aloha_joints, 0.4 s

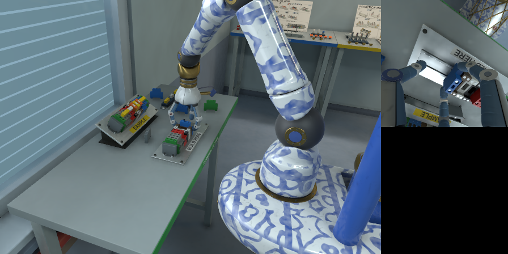R joints 14 27 -27 114 15 42 -134, 395 -252 42, 0 -3 -100, 10 99 -3, 69, tips 0 -48 147, 34 18 147, -36 19 147. Torso joints 508. Base. Camera 185 648 551, 19 -85 -49, -97 -23 4
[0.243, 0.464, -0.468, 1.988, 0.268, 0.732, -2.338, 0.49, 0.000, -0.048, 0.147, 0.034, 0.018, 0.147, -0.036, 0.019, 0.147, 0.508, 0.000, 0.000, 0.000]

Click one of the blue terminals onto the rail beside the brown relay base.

[0.240, 0.458, -0.470, 1.987, 0.262, 0.737, -2.333, 0.50, 0.000, -0.049, 0.147, 0.036, 0.018, 0.147, -0.037, 0.019, 0.147, 0.508, 0.000, 0.000, 0.000]
